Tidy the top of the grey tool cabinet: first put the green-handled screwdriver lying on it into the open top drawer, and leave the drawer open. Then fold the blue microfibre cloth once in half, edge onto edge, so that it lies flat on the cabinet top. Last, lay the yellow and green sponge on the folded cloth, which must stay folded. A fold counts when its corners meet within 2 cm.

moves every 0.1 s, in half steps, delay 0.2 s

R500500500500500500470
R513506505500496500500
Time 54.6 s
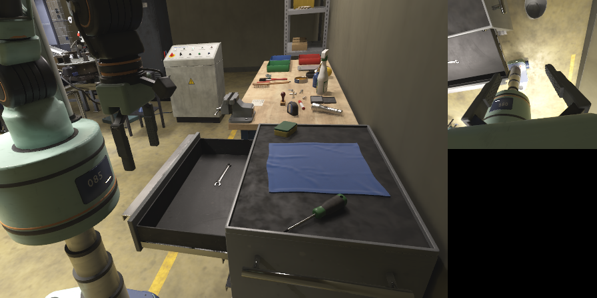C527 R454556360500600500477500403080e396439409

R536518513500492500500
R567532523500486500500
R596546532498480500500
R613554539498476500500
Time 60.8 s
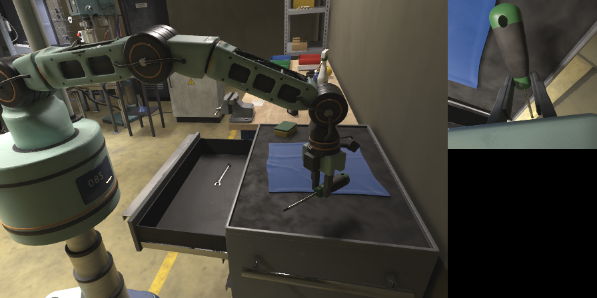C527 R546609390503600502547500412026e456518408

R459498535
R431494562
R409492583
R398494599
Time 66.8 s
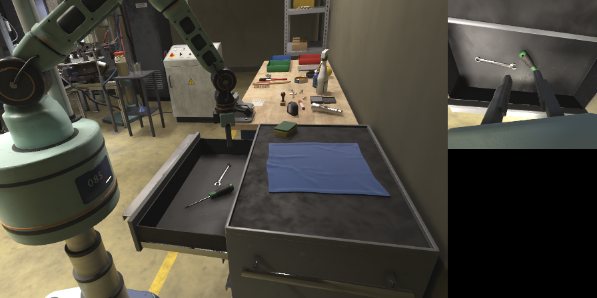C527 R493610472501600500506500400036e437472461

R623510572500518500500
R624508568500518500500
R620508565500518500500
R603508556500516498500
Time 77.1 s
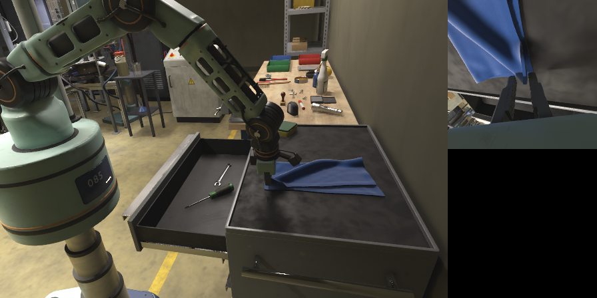C527 R519618423508595529480530407020e451493413

R622422492476504467500
R629424496476506465500
R631422496474506463500
R633422496474506463500
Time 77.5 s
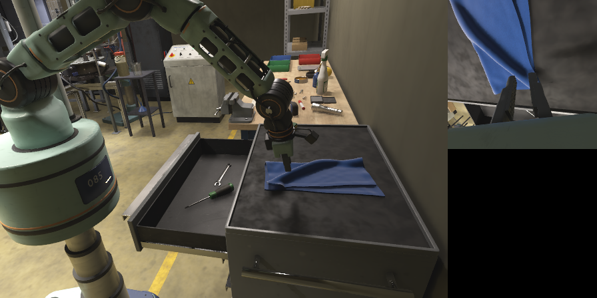C527 R536606420523596518482523404020e450488418

R633420496474506463500
R633420498474504463500
R629420498474504465500
R627420497474506465500
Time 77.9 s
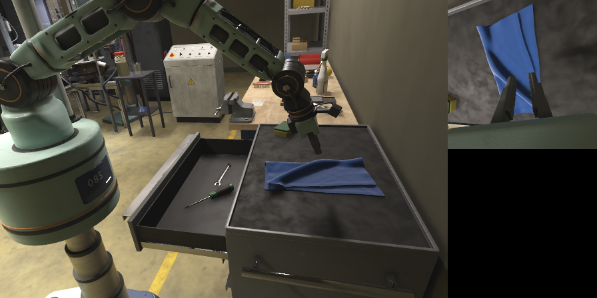C527 R557594420541591505482513402020e451490427

R616426497478506467500
R602438501481504472500
R571454503486502479500
R540472503
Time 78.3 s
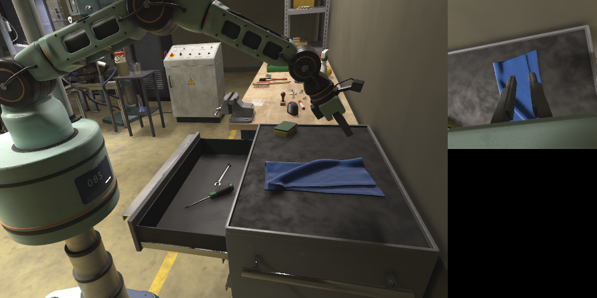C527 R576582419557582492481504402020e454497435

hold
R506496499499500496500
R501498496
hold
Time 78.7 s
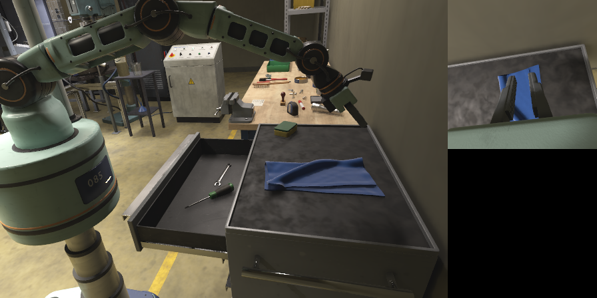C527 R583578419562577488481500402020e456503438

hold
R498502500
R498510500e501514506
R498524500e501528506
R500542500e501546504
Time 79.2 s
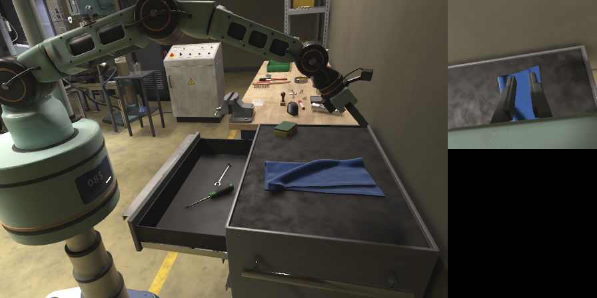C527 R584578419563577488481500402020e456503438

R500558500e502556500
R500568500e502562500
R498562500e502560500
R500560500e500560500
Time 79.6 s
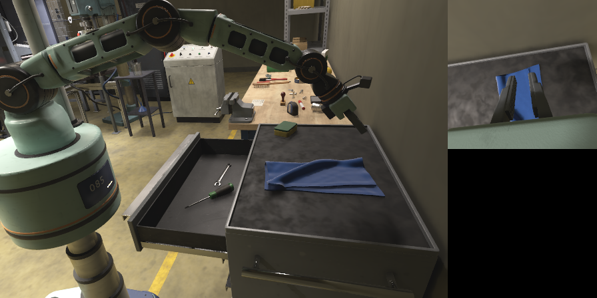C527 R584584419563577488481500402020e456508439

R500556500e500558500
R498554500e500556500
R498556500e500556500
R498558500e500560500
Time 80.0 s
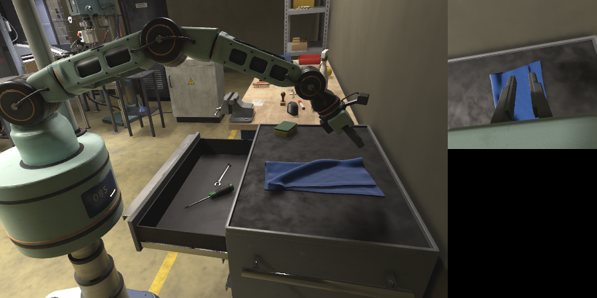C527 R584594419563577488481500402020e456518439

R500560502e500562500
R500558500e500562500
R500560500e500560500
R498556500e500556500
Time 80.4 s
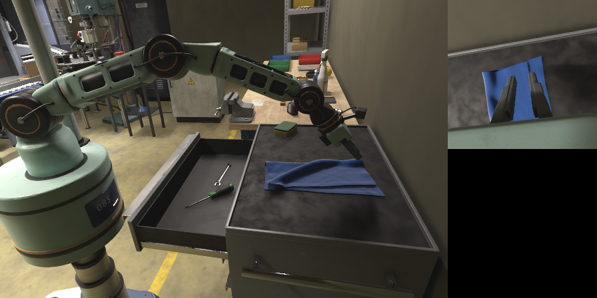C527 R583603419563577488481500402020e456527439

R500550500e500554500
R500538500e498546500
R500522500e498532500
Re498516500
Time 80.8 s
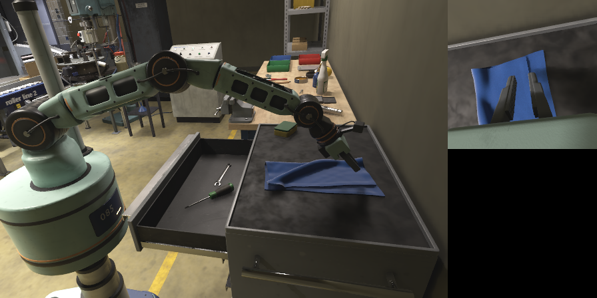C527 R583612419563577488481500402020e456536439

hold
hold
hold
R509514498500500500508
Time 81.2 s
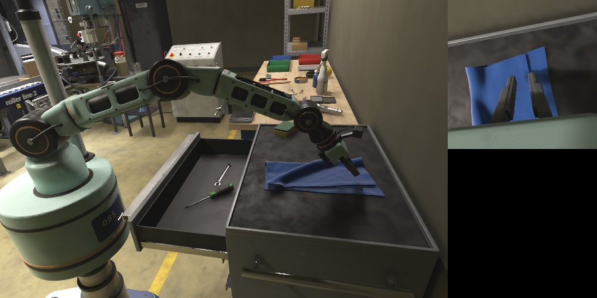C527 R584615419563577488481500402020e456540439

R517526497
R523534494
R525534495
R523530494
R521528494
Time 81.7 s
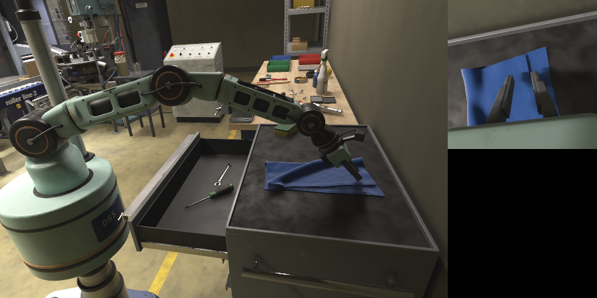C527 R586618418563577488481500402028e458545438

R517520497
hold
hold
R500502500
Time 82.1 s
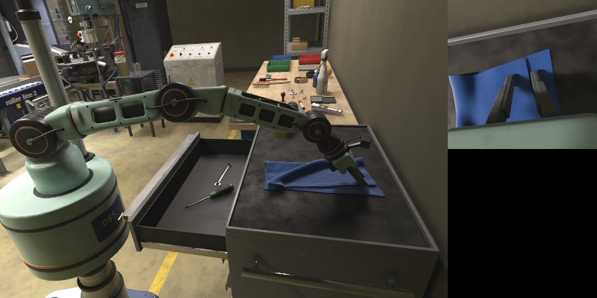C527 R589623417563577488481500402028e459556435

hold
hold
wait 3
R500502500
hold
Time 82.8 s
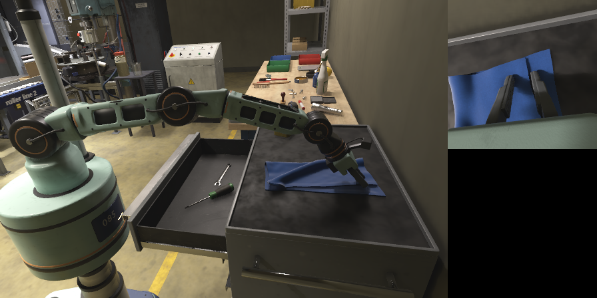C527 R590623417563577488481500402028e460557434

hold
hold
R500502500500500500490
R500502500500500500490
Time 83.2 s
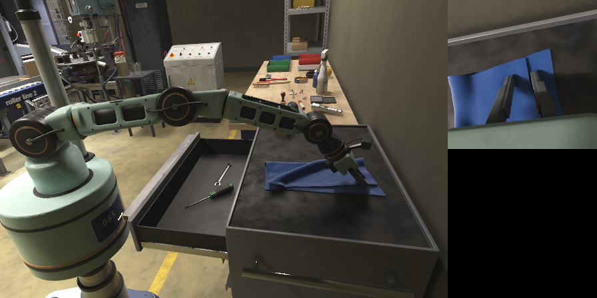C527 R590623417563576488481500402028e460558434

R500500500500500500490
hold
hold
R500500500500500500491
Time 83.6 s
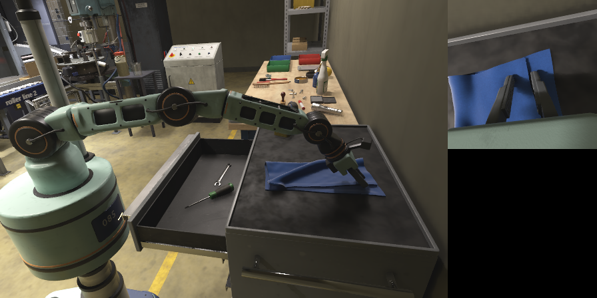C527 R590623418563576488481500402026e460558434

R498498500500500500491
hold
R500498500500500500495
hold
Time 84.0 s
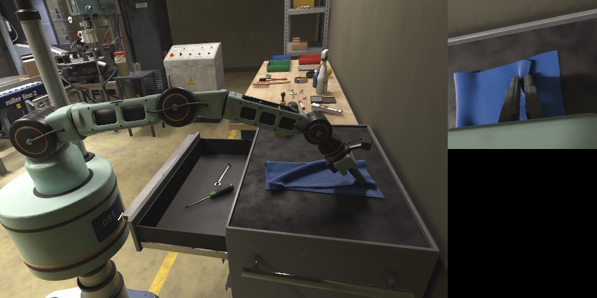C527 R590624417563577488481500402007e460558434

hold
hold
R498496502
R497484506
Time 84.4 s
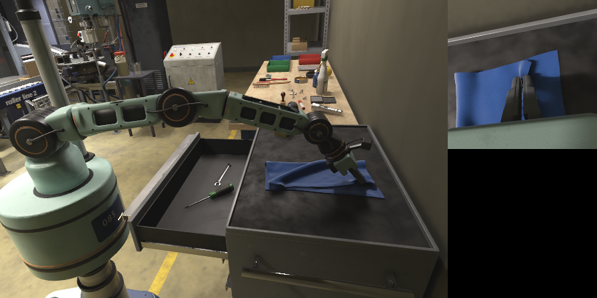C527 R590624418563577488481500402003e460558434

R496468509
R493456513
R493458513
R496468509
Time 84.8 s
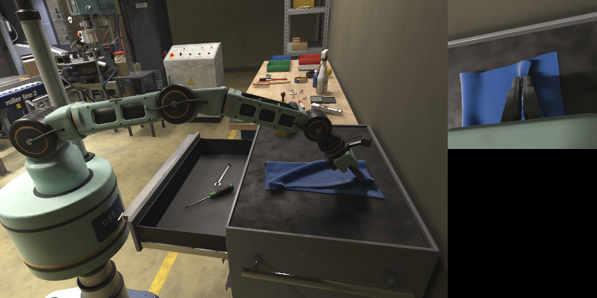C527 R590621418563576488481500402003e459556435

R497482506
hold
hold
hold
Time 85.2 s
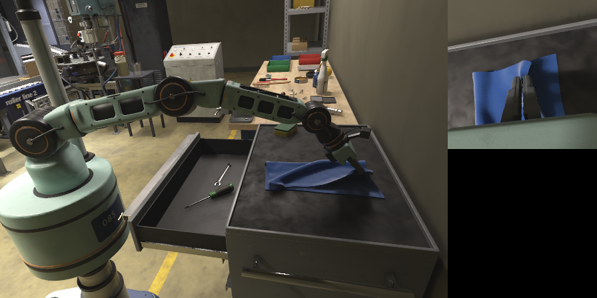C527 R589616420563577488481500402003e459551436

hold
R493482517502500498500
R487462538505502497500
R478438561509502496500
R472424576511502496500
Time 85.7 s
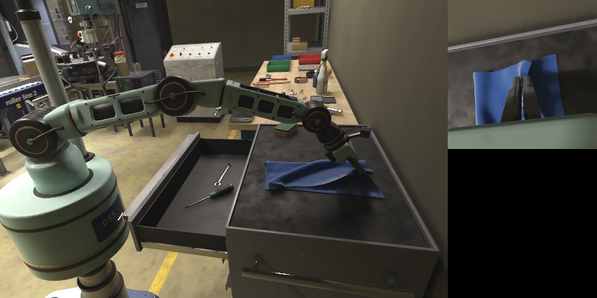C527 R589616420563577488481501402003e459551437

R467418579513502496500
R464418575513502496500
R463412556513502494500
R467414535516502493500
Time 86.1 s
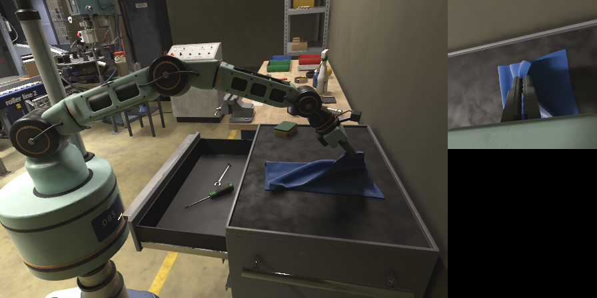C527 R585605431565575491480506402003e455537444

R486438485516502493500
R507472442515502495500
R524506413513500494500
R533528402513500494500
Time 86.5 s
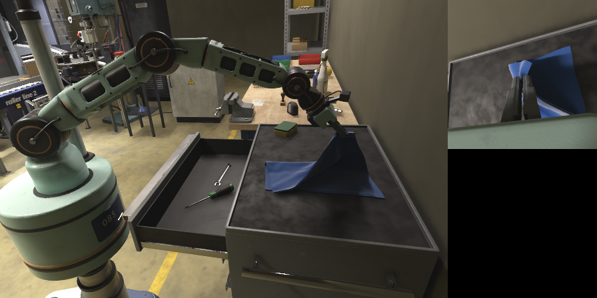C527 R580592437568573496479514403003e449523446

R532544404513500494500
R529556408513502494500
R527568420511502494500
R522572435511502494500
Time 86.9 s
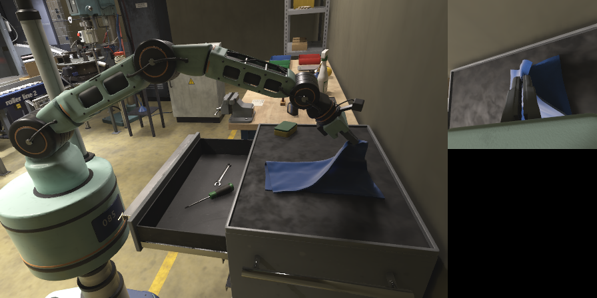C527 R585595423570572501479522405003e452528433

R517566452509502494500
R511556465509500496500
R506536479
hold
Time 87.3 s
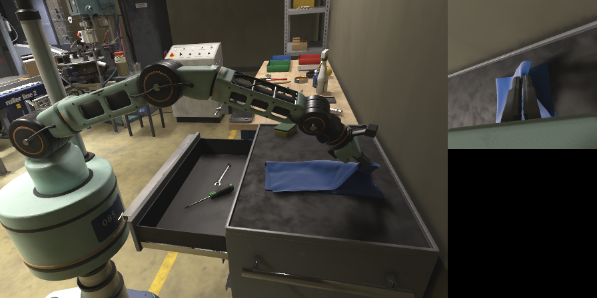C527 R589606412571570504478528406003e455539423

R500506498502500498500
hold
hold
hold
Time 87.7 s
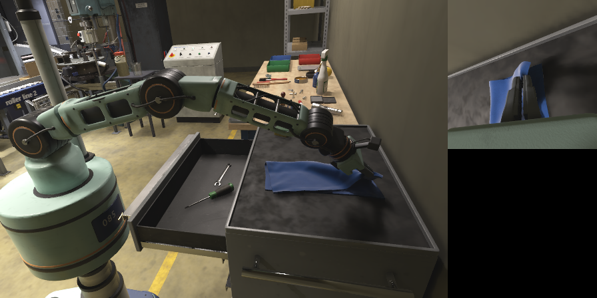C527 R590611409572569506479530407003e456543419

hold
hold
hold
R500496500
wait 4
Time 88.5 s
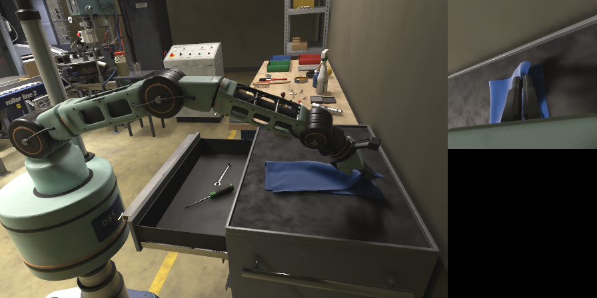C527 R590611409573569506479531407003e456543419

R503514494
R506528489
R511544484
R513550484
R513548486
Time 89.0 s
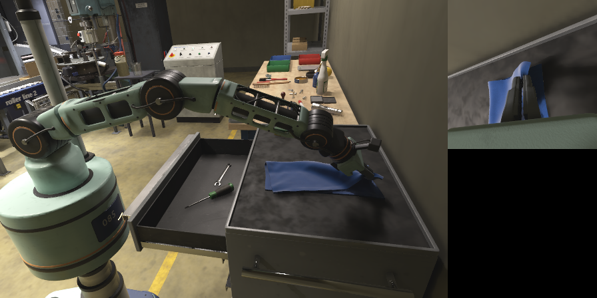C527 R590612409573569506479531407003e456545419

R512542490
R509528494
hold
hold
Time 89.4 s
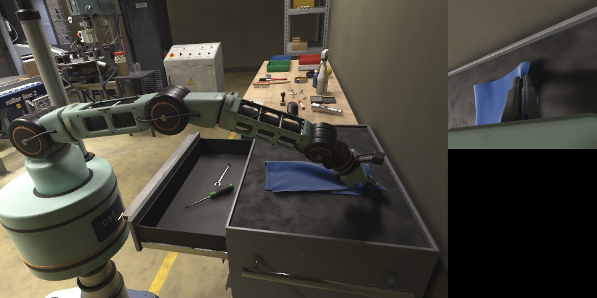C527 R592620406572569506479531407003e458555418

hold
hold
R500500500
R500500502
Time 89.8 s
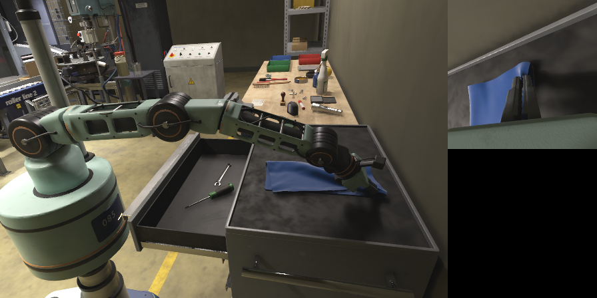C527 R592622406573568506479531407003e458558417

R500498502
R500498502500500500517
hold
R498498498
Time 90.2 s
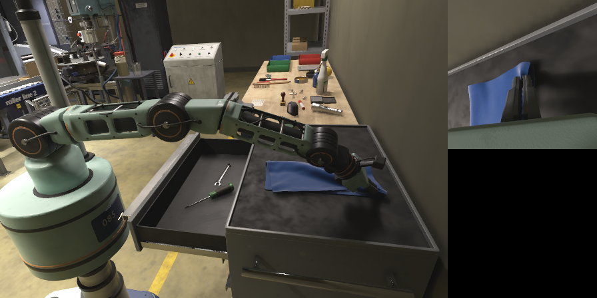C527 R593622406573569506479531407003e458558417

hold
R498500498
hold
hold
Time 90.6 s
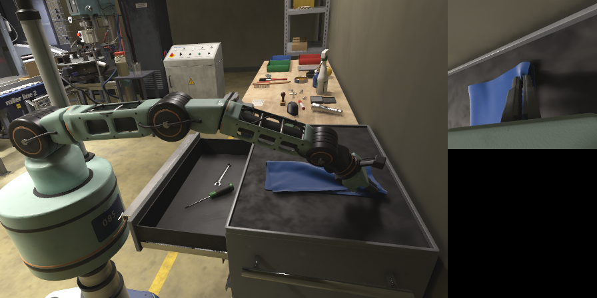C527 R593622406573569506479531407003e458558417

hold
hold
hold
R489490496
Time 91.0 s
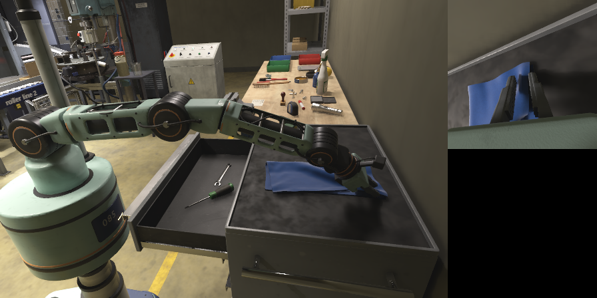C527 R593622406573569506479531407020e458558417

R471476491500500502500
R443462489498500510500
R413458498496498522500
R392464510495494536500
R381472518494494544500
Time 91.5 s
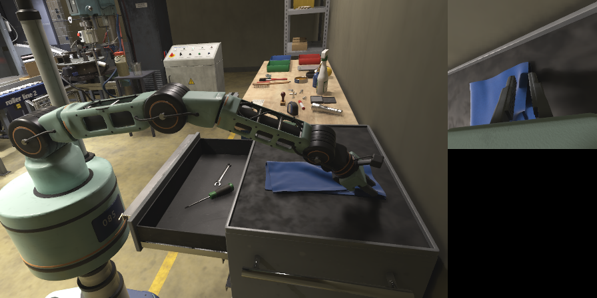C527 R589619405572569506478530407020e457549416

R378476524493492550500
R376478523492494551500
R374476523492494553500
R374476523492494553500
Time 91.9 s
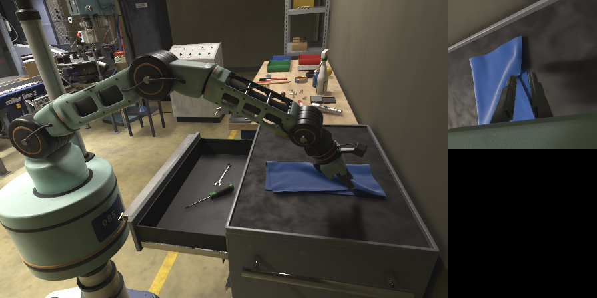C527 R572614407557582506476523406020e452530420

R374474523492492553500
R374474523492492553500e482458543
R371484525492492551500
R367500526493494550500
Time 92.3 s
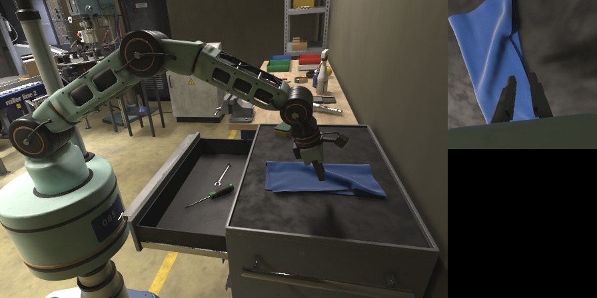C527 R553611411532595504475512404020e447519426

R376520523495496540500
R397536519495496528500
R429536511
R460526509
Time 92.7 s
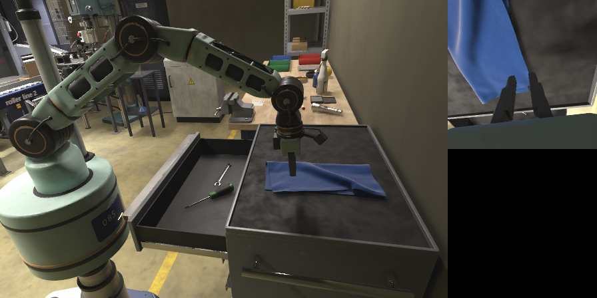C527 R533610415507600501477503403020e444513432

hold
hold
hold
hold
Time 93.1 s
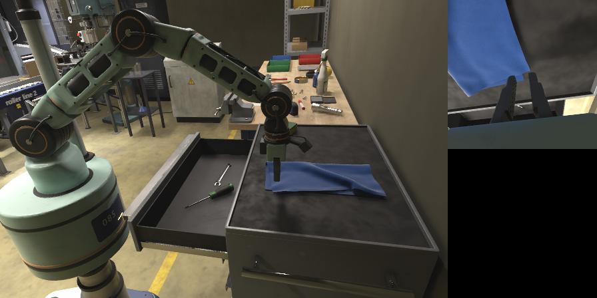C527 R524615417500600500478500402020e442510434

R498496498500494500508
R498492498500486500500
R496490497500476500500
R494494497500470500500
R494514497500472500500
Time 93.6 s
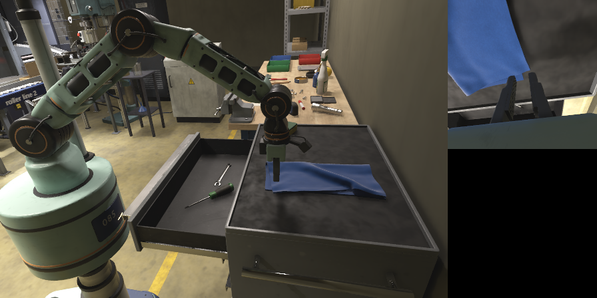C527 R523614416500600500480500402020e442510434

R496536499500480500500
R498548500
R498550500
R500544500500498500500
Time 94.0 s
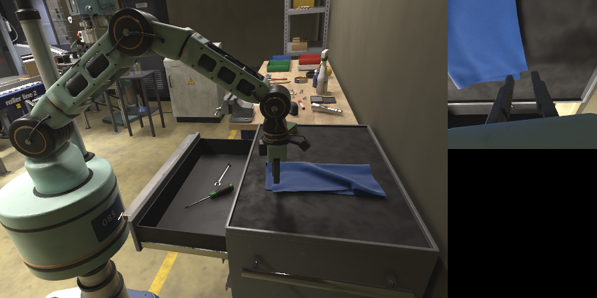C527 R523616416500600500495500400028e442510432

R498538500
R500528500
hold
hold
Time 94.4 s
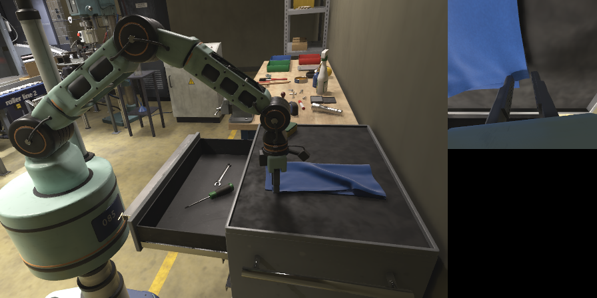C527 R523623416500600500497500400028e444513432

hold
R500502500500500500490
R498502500500500500490
R498500500500500500490
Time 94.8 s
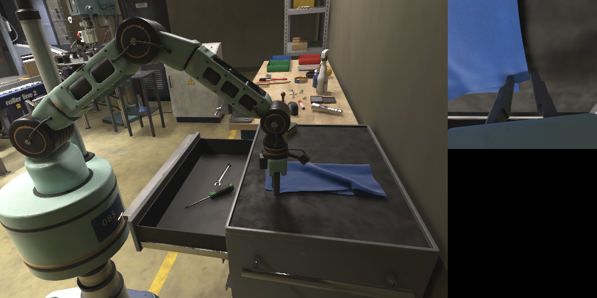C527 R523625416500600500497500400028e445514432

R498500500500500500490
R500498500500500500491
R500500500500500500494
hold
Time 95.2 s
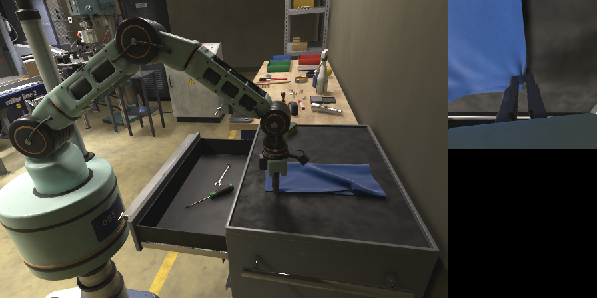C527 R523625416500600500497500400009e445514432

R500500500500500500495
R500496502
R499482506
R500468510
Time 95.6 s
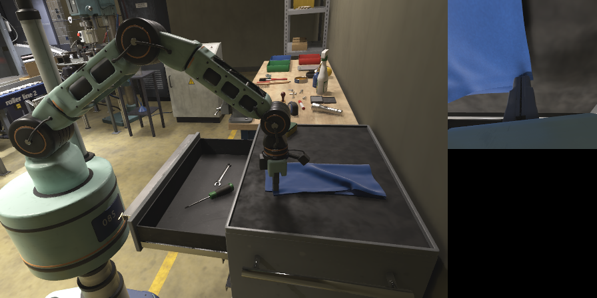C527 R523625416500600500497500400000e445514432

R501456514
R502456513
R502470509
R501482504
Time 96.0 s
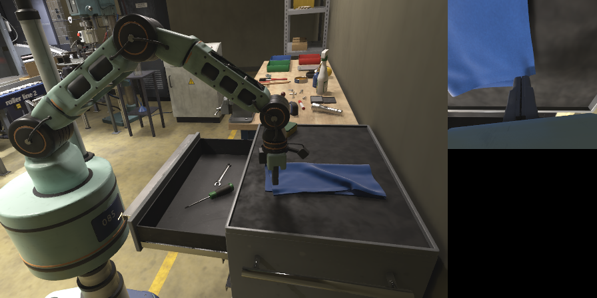C527 R523621418500600500497500400000e443512433

hold
hold
R500498500
R498498502
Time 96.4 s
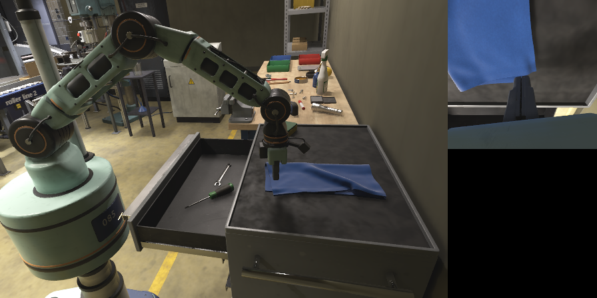C527 R523618418500600500497500400000e442511433

R498500500502500500522
R501508492506502499500
R503516482513504498500
R505524474516506499500
R505528474516508499500
